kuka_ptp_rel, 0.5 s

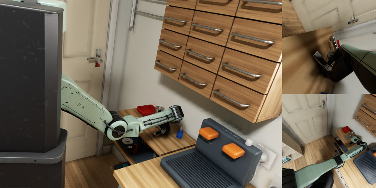R joints 68 43 55 45 -74 -112, 494 -630 25, 31 -47 -83, 86 50 4, 10, tips 20 35 148, 21 74 150, 8 54 76, -13 52 67. Torso joints 553. Base. Camera -593 -187 701, 90 -21 -38, -16 -97 16

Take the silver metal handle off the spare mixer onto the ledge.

PTP_REL {A1 0.04, A2 -0.09, A3 0.23, A4 0.03, A5 -0.13, A6 0.05}
GRIP(13.1)
SET_thumb({thumb_x -1.8, thumb_y -16.0, thumb_z 3.3})
SET_index({index_x -2.1, index_y 16.0, index_z 4.6})
